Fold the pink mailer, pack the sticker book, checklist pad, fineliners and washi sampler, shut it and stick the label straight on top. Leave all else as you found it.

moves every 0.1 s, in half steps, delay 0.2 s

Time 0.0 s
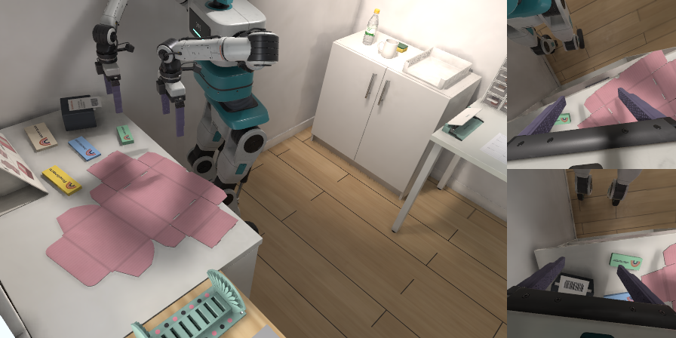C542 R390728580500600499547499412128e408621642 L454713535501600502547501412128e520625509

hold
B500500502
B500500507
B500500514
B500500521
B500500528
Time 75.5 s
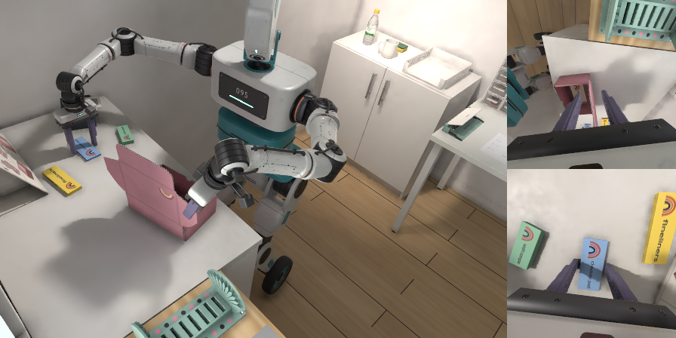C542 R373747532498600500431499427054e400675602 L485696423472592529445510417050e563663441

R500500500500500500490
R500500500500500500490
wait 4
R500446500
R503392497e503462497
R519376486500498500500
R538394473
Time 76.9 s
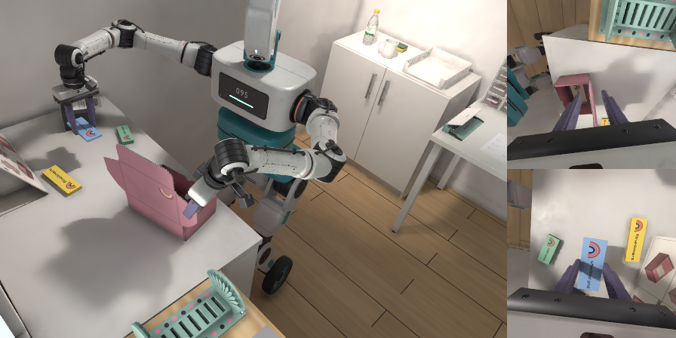C542 R384721524498600500433499426054e401665594 L485696423472592529445510417050e563663441

R606500425499492498500e507478436
R604498425498492499500
R604498425499492498500
R604500425499492498500
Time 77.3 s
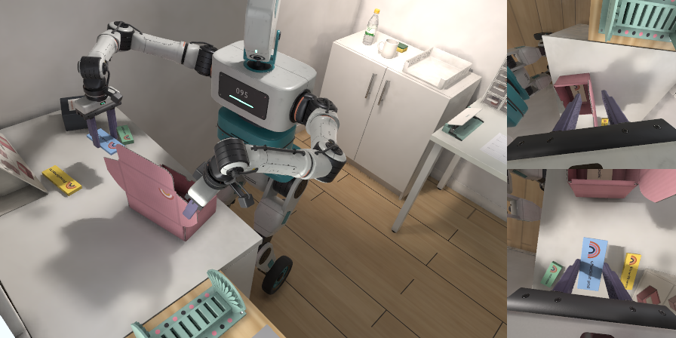C542 R407720508498600500438499422054e402661580 L485695423472592529445510417050e563663441

R604500427498492499500
R604498427498492501500e536484413
R602498428500494500500e545482410
R600498426499494498500
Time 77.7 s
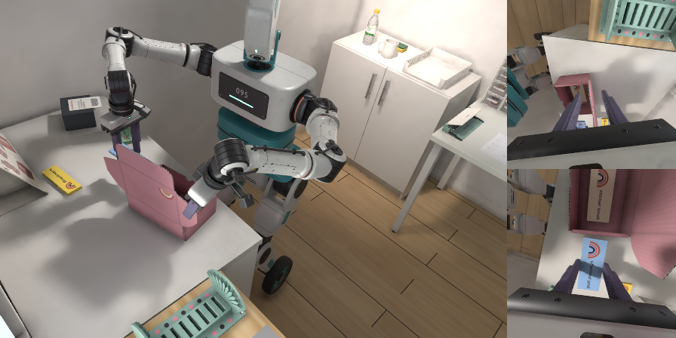C542 R430720492498600500443499418054e408658560 L485696423472592529445510417050e563663441

R600498426
R598504429
R582536444498500501500
R557570459
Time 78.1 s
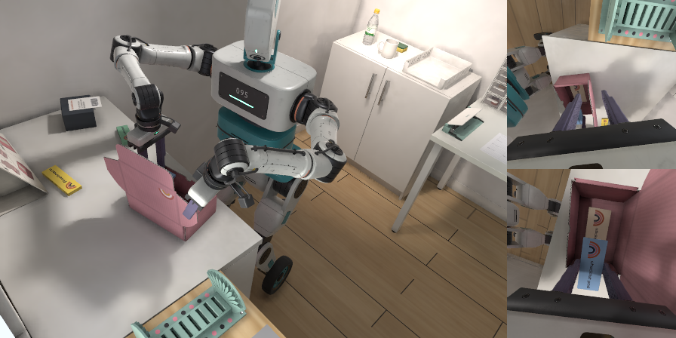C542 R452720476499600501446500416054e421656541 L485696423472592529445510417050e563663441

R527590478
R509590493
R501570502
R497548503
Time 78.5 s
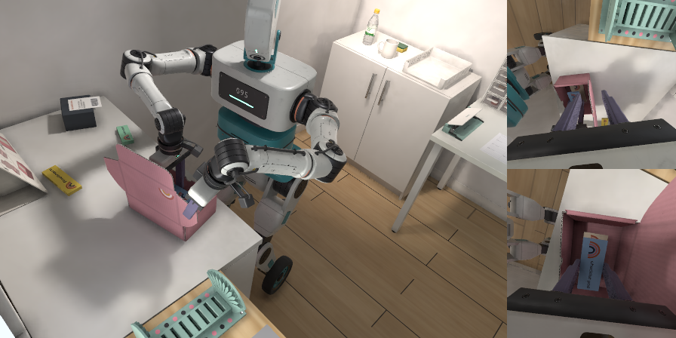C542 R463735469499600500446500416054e426665533 L485696423472592529445510417050e563663441

R496524501
hold
hold
R500500500500500500515
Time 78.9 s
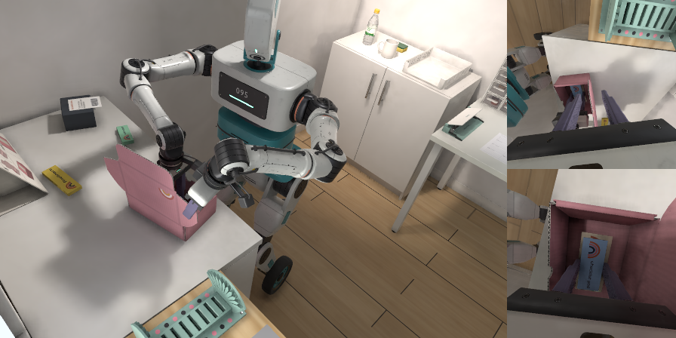C542 R462744469499600500445499416054e425668533 L485696423472592529445510417050e563663441

R500500500500500500513
hold
hold
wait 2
R500472500
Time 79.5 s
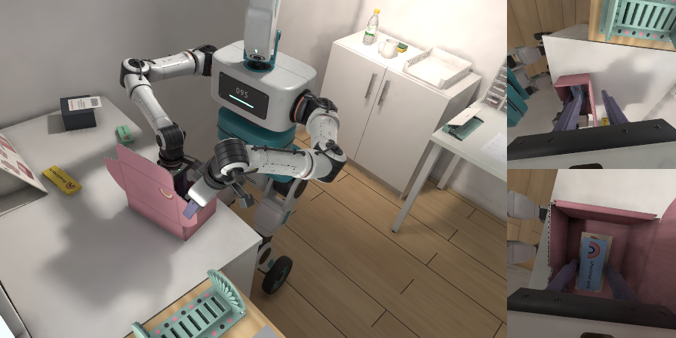C542 R462744469499600500445499416068e425668533 L485696423472592529445510417050e563663441

R500418500
R486388510e499440519
R465394524
R437426541500500500503
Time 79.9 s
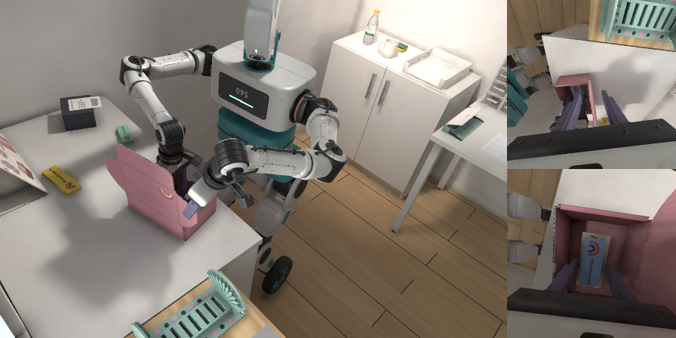C542 R462732469499600500446499416067e425660535 L485696423472592529445510417050e563663441

R410466556
R394492567502502499500
R390500568502504499500
R390500568502504499495
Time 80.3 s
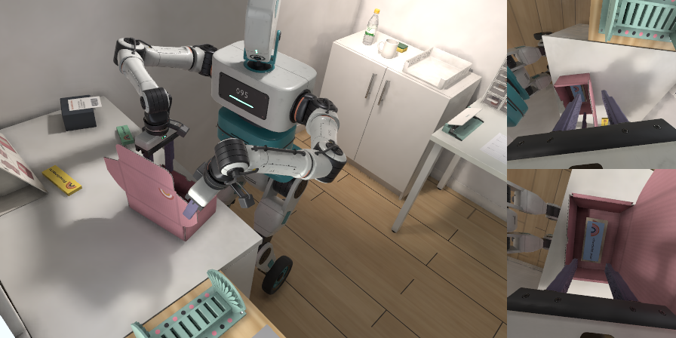C542 R446719479499600499445498416070e414657550 L485696423472591529445510417050e563663441

R390500568e461506584
R385502557501504502500
R380502540501504502500
R376504516
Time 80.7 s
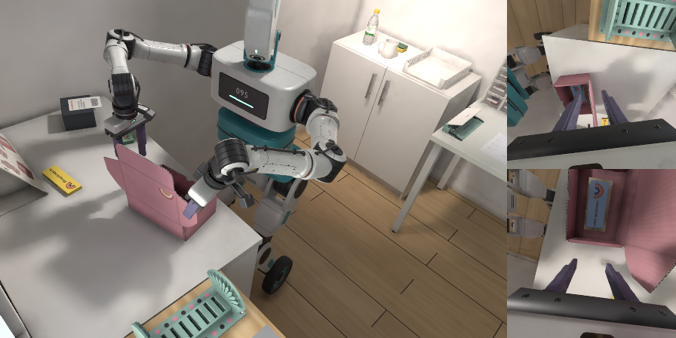C542 R422719494499600499443499418065e405659568 L485695423472591529445510417050e563663441

R373506492502504499500
R375508477
R382506471501504502500
R392514472
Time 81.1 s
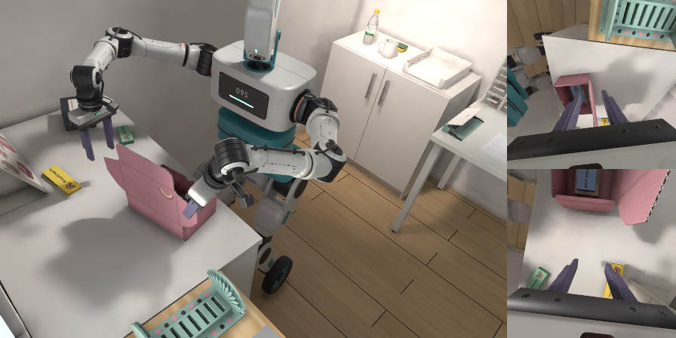C542 R395720496500600500441500419065e404662568 L485696423472592529445510417050e563663441

R409534472499502504500
R424552474
R454540484
R483516492
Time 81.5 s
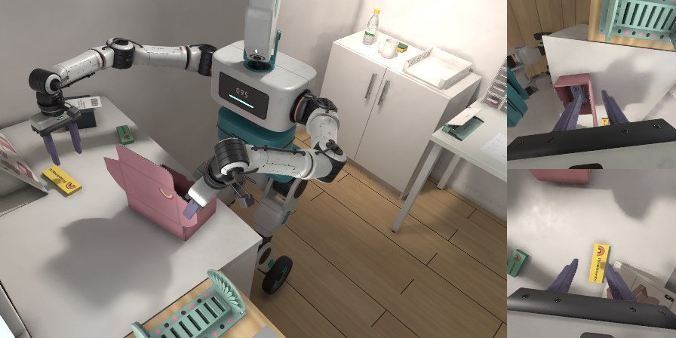C542 R373726490500600500439500420065e410667553 L485696423472592529446510417050e563663441

hold
hold
hold
hold
